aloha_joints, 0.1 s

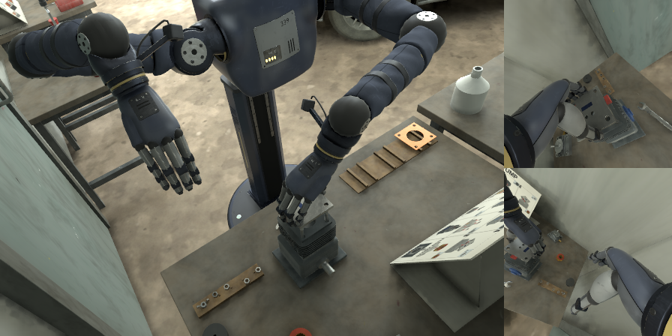R joints 25 111 4 117 105 -73 28, 411 -396 444, 0 0 -100, 100 0 0, 96, tips 15 -12 123, 21 106 124, 4 106 125, -13 107 122, -28 104 102. L joints 89 -1 -88 74 100 -56 -19, 483 -200 230, -1 0 -100, 0 100 0, 83, tips 15 3 125, 21 -95 126, 4 -96 125, -13 -95 121, -27 -93 108. Torso joints 686. Base. Camera 894 -457 894, -63 25 -74, 52 84 -16
[1.547, -0.021, -1.542, 1.284, 1.746, -0.976, -0.325, 0.87, 0.015, 0.003, 0.125, 0.021, -0.095, 0.126, 0.004, -0.096, 0.125, -0.013, -0.095, 0.121, -0.027, -0.093, 0.108, 0.439, 1.943, 0.062, 2.043, 1.836, -1.273, 0.484, 1.00, 0.015, -0.012, 0.123, 0.021, 0.106, 0.124, 0.004, 0.106, 0.125, -0.013, 0.107, 0.122, -0.028, 0.104, 0.102, 0.686, 0.000, 0.000, 0.000]

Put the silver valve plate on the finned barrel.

[1.546, -0.020, -1.543, 1.285, 1.743, -0.974, -0.325, 0.71, 0.014, -0.016, 0.126, 0.021, -0.085, 0.127, 0.004, -0.090, 0.125, -0.013, -0.091, 0.122, -0.027, -0.093, 0.108, 0.442, 1.943, 0.061, 2.045, 1.835, -1.274, 0.485, 1.00, 0.015, -0.012, 0.123, 0.021, 0.106, 0.124, 0.004, 0.106, 0.125, -0.013, 0.107, 0.122, -0.028, 0.104, 0.102, 0.686, 0.000, 0.000, 0.000]
